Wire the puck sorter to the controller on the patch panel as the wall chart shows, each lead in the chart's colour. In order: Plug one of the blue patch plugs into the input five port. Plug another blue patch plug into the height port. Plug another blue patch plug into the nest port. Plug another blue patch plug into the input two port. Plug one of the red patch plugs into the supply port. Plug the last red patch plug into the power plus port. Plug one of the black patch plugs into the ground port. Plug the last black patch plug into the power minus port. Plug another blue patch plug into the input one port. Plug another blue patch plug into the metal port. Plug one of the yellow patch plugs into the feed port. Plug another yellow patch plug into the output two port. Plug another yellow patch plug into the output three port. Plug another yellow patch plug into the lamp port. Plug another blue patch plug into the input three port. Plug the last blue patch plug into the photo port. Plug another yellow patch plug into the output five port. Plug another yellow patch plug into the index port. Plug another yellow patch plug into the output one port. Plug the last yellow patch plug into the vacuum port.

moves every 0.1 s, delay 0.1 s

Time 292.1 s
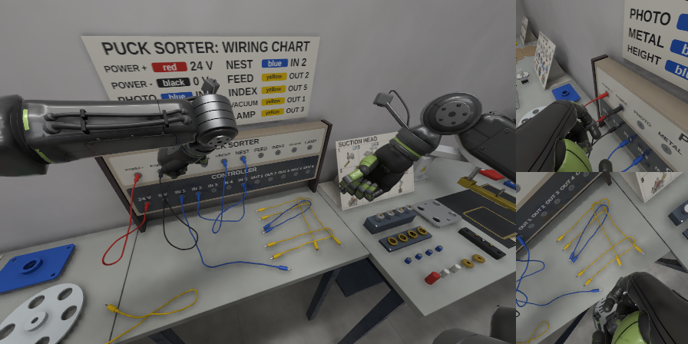C536 R546570329418549470531582548014t517527606i517567608m507543574r490540566l479540559e624555277 L457561347504585553600501492016t517475606i517431608m506456574r490460566l479461560e416519280 E483536

L535490484499533500500i500501499e488496491
L545509488500535500500t500499501i500501500e493506500
L552521491500536499500t500499500e497514507
L555527491500537499500e500518511
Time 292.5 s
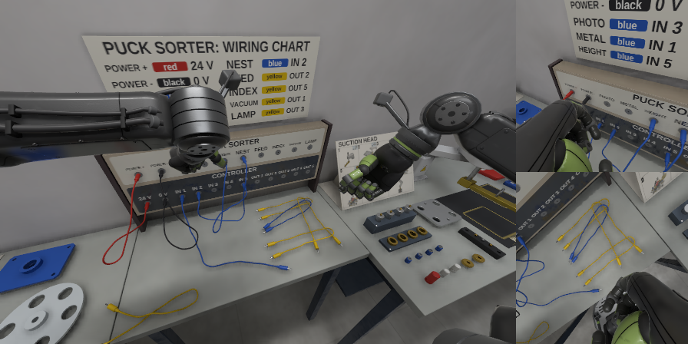C536 R546570329418549470531582548014t517527606i517567608m507543574r490540566l479540559e624555278 L477563341529585544583501445015t517474607i517432608m506456574r490460566l479461560e413520279 E483536

L554530490500537499500i500501500e502522513
L551535490500535499500e503526514
L545539491500533499500
L535546491500529500500
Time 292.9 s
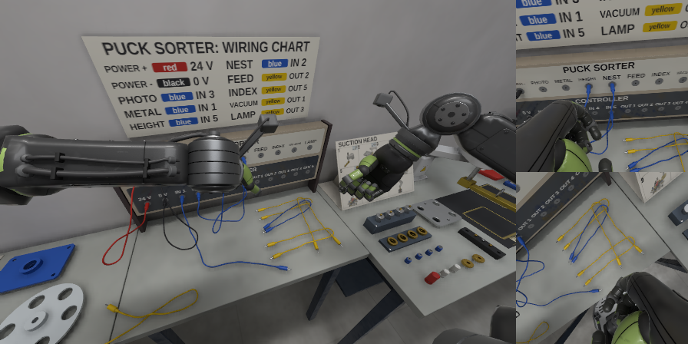C536 R546570329418549470531582548014t517527606i517567608m507543574r490540566l479540559e624555277 L499578337547585523545500411014t517474606i517433608m506456574r490460566l479461560e413531284 E483536

L524552491500525500500e498536511
L515559490500521499500e495539508
L509563489500518499500e495543506
L506566487500516499500e496545504
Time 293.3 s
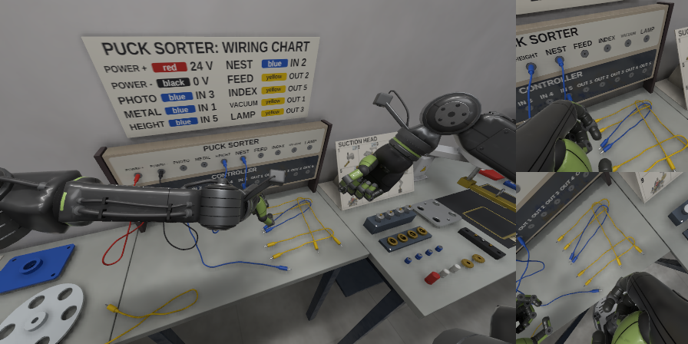C536 R546570329418549470531582548014t517527606i517567608m507543574r490540566l479540559e624555277 L508602332552585507513500401014t517474606i517433608m506456574r490460566l479461560e412547288 E483536

L505565487500516499500e497544502
L506564487500516500500e499543500
L507560488500514500500e504540500
L508551490501511500500e508535500
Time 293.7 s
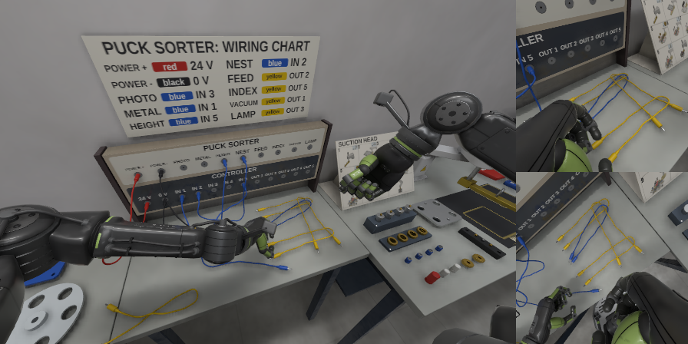C536 R546570329418549470531582549014t517527606i517567608m507543574r490540566l479540559e624555277 L511629327552585494490500401014t517474606i517433608m506456574r490460566l479461560e412565288 E483536

L507543492500508500500e510530500
L506526495e507521499
L504515497500501500500e507513500
L502506498e503506500
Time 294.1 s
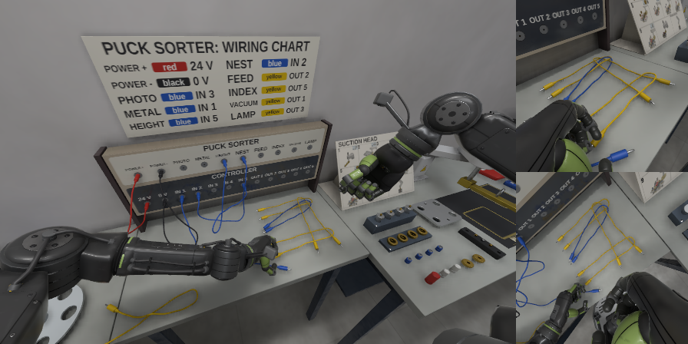C536 R546570329418549470531582548014t517527606i517567608m507543574r490540566l479540559e624555277 L514642325552585490482500402014t517474606i517433608m506456574r490460566l479461560e415574288 E483536

Le501502500
L499499499
hold
L499500499
L502503499
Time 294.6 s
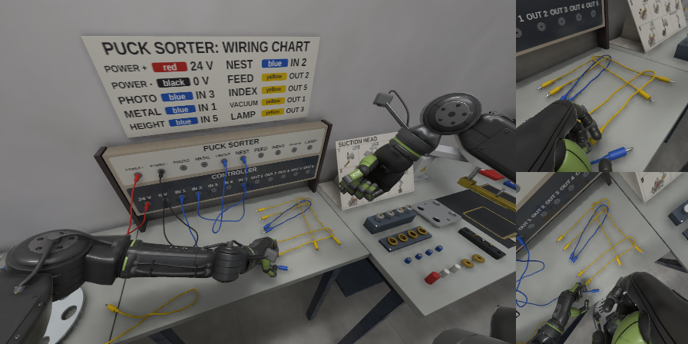C536 R546570329418549470531582548014t517527606i517567608m507543574r490540566l479540559e624555277 L514643325552585490482500402014t517474606i517433608m506456574r490460566l479461560e415575288 E483536

L506508499
L510513499
L511516500e513514501
L508516499e512513500
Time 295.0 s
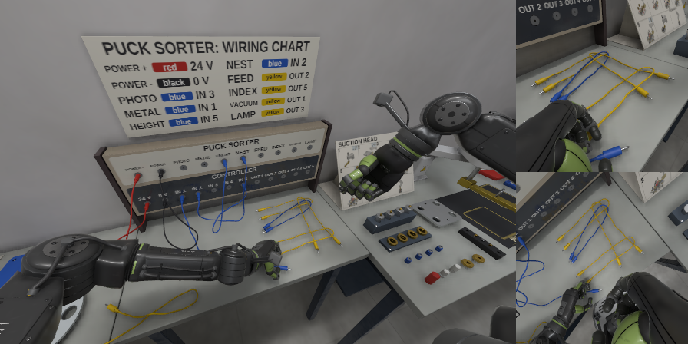C536 R546570329418549470531582548014t517527606i517567608m507543574r490540566l479540559e624555277 L518649325552585490482499402014t517474606i517433608m506456574r490460566l479461560e419580288 E483536

L504514498e508512499
L502510498e506509499
L500506499e503506499
L499506499e502504499
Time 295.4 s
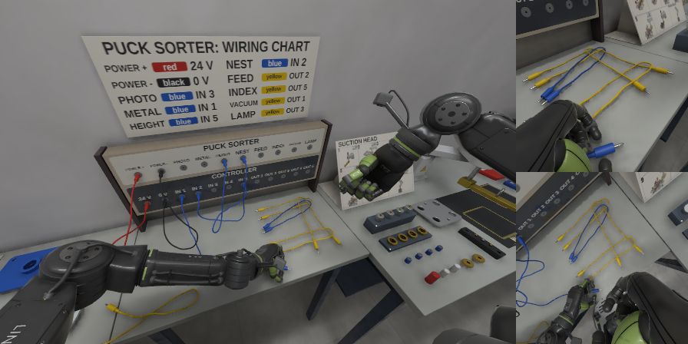C536 R546570329418549470531582549014t517527606i517567608m507543574r490540566l479540559e624555278 L519652325552585491482501402014t517474606i517433608m506457574r490460566l479461560e421583288 E483536

Lt500495500i500505500e503503500
hold
Li500505500
Li501505500
